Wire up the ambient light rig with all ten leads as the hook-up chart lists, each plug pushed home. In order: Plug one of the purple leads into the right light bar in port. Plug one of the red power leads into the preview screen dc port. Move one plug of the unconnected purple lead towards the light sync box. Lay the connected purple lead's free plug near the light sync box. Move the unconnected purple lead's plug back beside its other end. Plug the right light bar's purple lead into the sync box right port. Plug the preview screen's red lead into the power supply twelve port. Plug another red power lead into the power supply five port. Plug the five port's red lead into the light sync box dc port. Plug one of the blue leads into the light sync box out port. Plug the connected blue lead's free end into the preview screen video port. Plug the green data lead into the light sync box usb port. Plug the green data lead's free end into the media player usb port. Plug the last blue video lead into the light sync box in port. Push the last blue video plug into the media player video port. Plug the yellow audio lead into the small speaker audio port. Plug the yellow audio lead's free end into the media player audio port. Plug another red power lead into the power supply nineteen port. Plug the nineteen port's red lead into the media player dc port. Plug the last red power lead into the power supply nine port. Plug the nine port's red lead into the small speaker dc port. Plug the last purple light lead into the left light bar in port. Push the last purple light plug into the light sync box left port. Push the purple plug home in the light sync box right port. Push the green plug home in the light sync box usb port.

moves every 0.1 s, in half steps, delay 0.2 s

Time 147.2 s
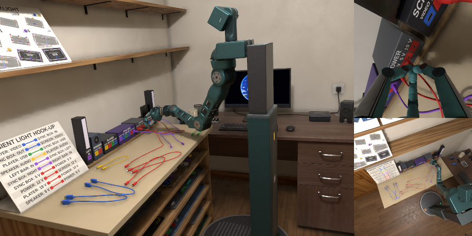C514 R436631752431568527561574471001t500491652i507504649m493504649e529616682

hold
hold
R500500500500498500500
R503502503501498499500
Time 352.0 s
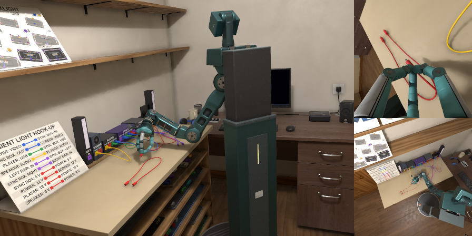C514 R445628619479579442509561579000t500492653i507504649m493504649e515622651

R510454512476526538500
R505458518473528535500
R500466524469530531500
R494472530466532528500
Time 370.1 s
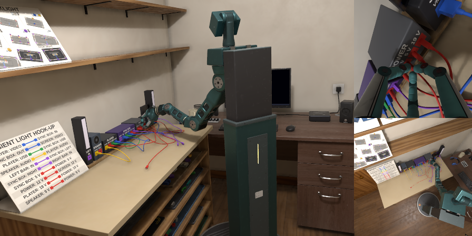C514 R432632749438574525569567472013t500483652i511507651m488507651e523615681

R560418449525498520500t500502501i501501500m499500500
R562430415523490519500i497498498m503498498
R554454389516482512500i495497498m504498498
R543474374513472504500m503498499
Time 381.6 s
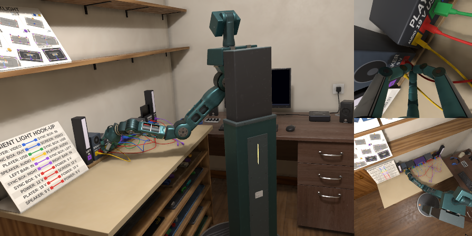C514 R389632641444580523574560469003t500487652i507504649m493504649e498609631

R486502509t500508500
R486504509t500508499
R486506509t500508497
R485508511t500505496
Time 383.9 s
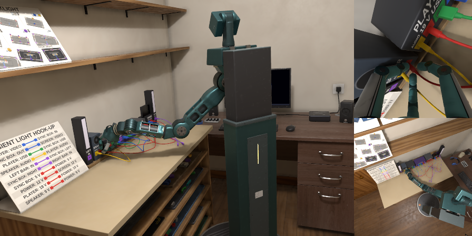C514 R387632643444580523573560469022t500482652i518510651m484509650e497608632

R514478491499500501500t500496501m493504503
R532458480495498520500
R551438474495496544500t500501500m502499500
R572438469492486558500t500501500m505497499
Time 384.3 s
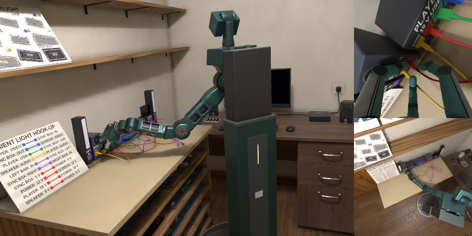C514 R389628642442578522572562469031t500478653i518511652m476514654e498609632

R586454468491474565500
R591472469494466560500m504498499
R588482470498460550500
R582488470502454540500
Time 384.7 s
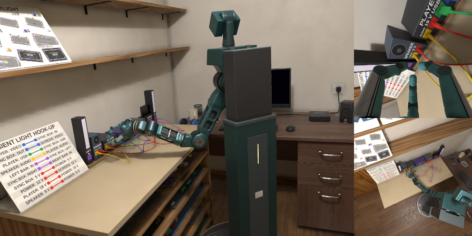C514 R404616635412547508544585472027t500479653i518511652m480512653e519626633

R581498471505446530500
R577498476509442522500
R571496479513440515500
R568500476521436506500
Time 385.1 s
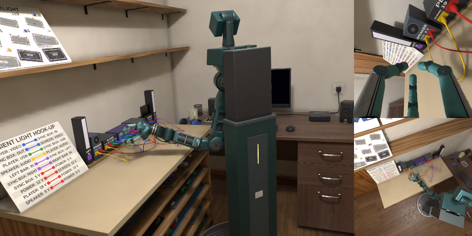C514 R422613627406523476527595486026t500479653i518511652m481511653e543634639

R571506470530430495500
R572508466538426483500
R574510464544430473500
R576512464548438465500
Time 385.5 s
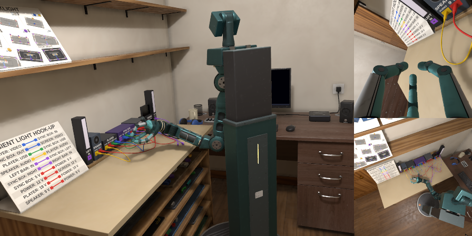C514 R438613620426529439525596516026t500479653i518511652m481511653e546635643

R579516464552446461500
R581520463552452461500
R585524461548462465500
R578522466537472474500
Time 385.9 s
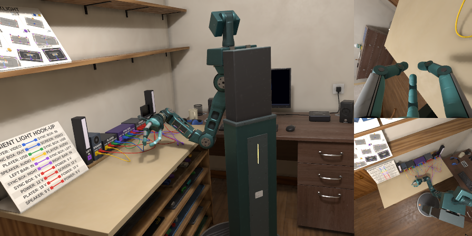C514 R455617612467566433530575559026t500479653i518511652m481511653e533631647

R546512483519484485500
R514502497
hold
hold
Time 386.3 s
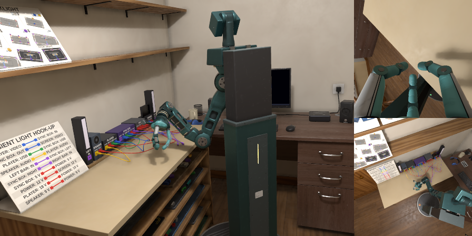C514 R469621607489583445528555579026t500479653i518511652m481511653e527629645

hold
hold
R500500497
hold
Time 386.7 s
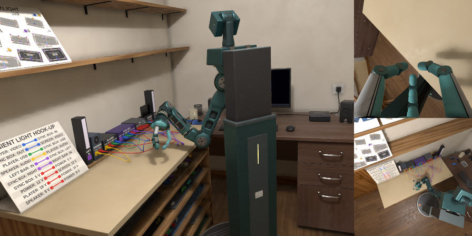C514 R469621607490583445528555579026t500479653i518511652m481511653e526629645

hold
hold
R501500499 B500500497
B500500488
B500500476
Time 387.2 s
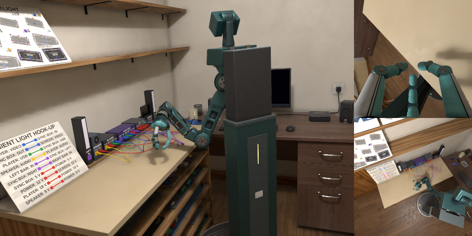C514 R469621607490583445528555579026t500479653i518511652m481511653e526629645

R500500503 B500500464
B500500455
B500500446
B500500438
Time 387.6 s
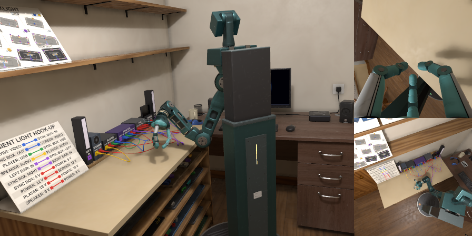C514 R468621613486583446533555577026t500479653i518511652m481511653e528629648

B500500431
B500500426
R501500501 B500500423
B500500421
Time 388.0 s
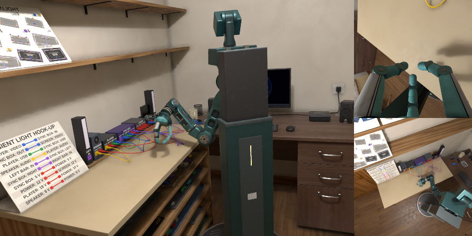C514 R468621631477583449546555569026t500479653i518511652m481511653e533629654

B500500421
R500500500 B500500423
B500500426
B500500431
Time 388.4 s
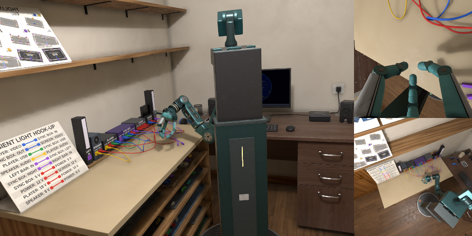C514 R473621655466583456561555557026t500479653i518511652m481511653e542629662

B500500437
B500500444
B500500453
R499500499 B500500463
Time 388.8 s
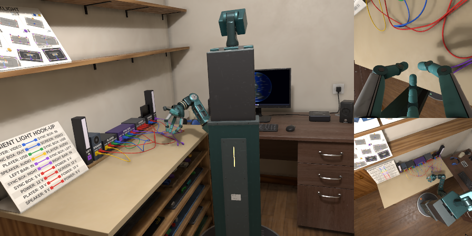C514 R482621674457583464572555543026t500479653i518511652m481511653e551629666

B500500474
B500500485
R499500499 B502500495
B509500500
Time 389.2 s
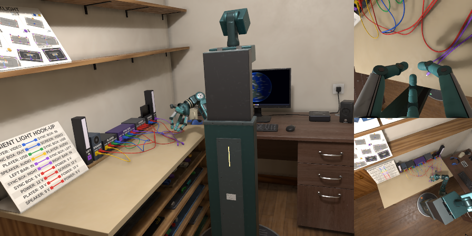C514 R489621684453583470576555534026t500479653i518511652m481511653e556629668

B521500502
B534500502
B545500502
B553500502
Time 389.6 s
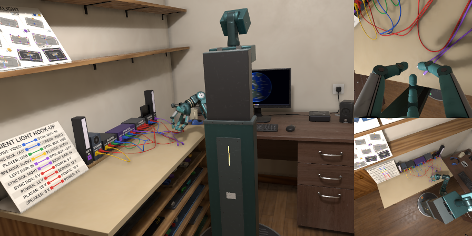C514 R491621687453583470577555534026t500479653i518511652m481511653e558629672

B559500502
B563500502
B564500502
B563500502
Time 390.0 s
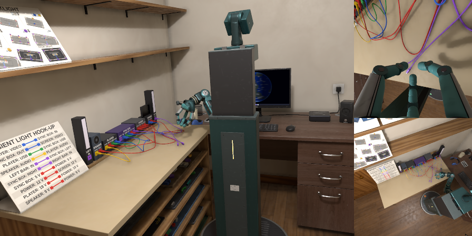C514 R499621708453583470576555534026t500479653i518511652m481511653e567629692

B559500502
B553500502
B543500501
B532500501
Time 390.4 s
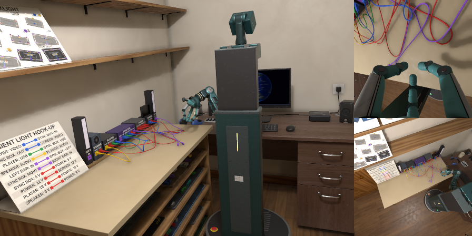C514 R509621733453583469576555534026t500479653i518511652m481511653e576629718

B521500500
B509500501
B501500506
B499500516
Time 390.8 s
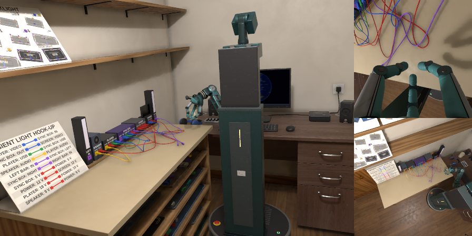C514 R515621747453583469576555534026t500479653i518511652m481511653e582629731

B499500528
R500500500 B500500540
B500500551
B500500559
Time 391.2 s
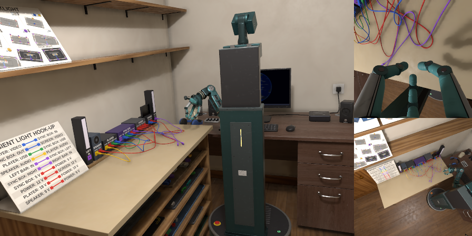C514 R512621743455583467574555538026t500479653i518511652m481511653e580629731

B500500566
B500500572
R499500499500498500500 B500500577
B500500578
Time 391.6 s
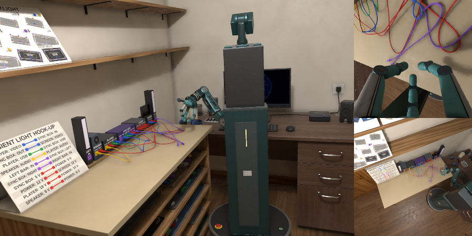C514 R503621728461583460567555550026t500479653i518511652m481511653e572629728

B500500578
B500500576
B500500573
B500500567
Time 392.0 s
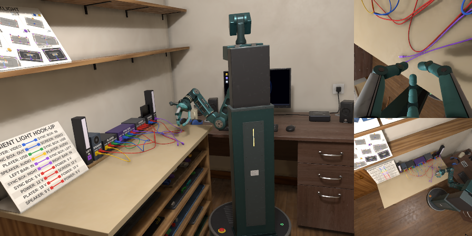C514 R495621705472583452553555564026t500479653i518511652m481511653e563629722

R501500501 B500500560
B500500551
B500500541
B500500530
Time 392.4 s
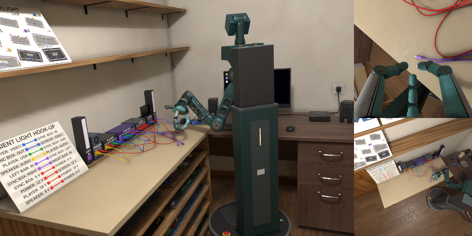C514 R493621685482583447539555574026t500479653i518511652m481511653e556629714

R500500503 B500500518
R500500503500502500500
hold
hold
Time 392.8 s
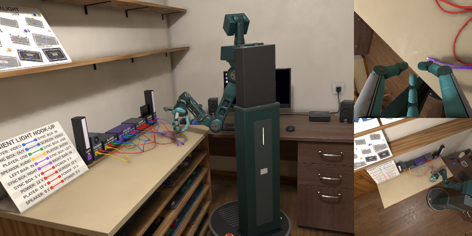C514 R494621675487583446531555577026t500479653i518511652m481511653e553629711

hold
R501502499t500499500i501500501
R508506497500500497500t500494500i505503501m495503500
R517512494498500496500t500488500i510506500m490506500
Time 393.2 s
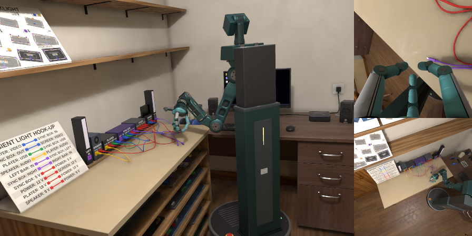C514 R494621675487583446532555577026t500479653i518511652m481511653e553629710

R521516492500500494500t500484500i514508500m486508500
R521516492500500494500t500483500i516509500m484509500
R521516492500500494500t500488500
R518516492497500494500
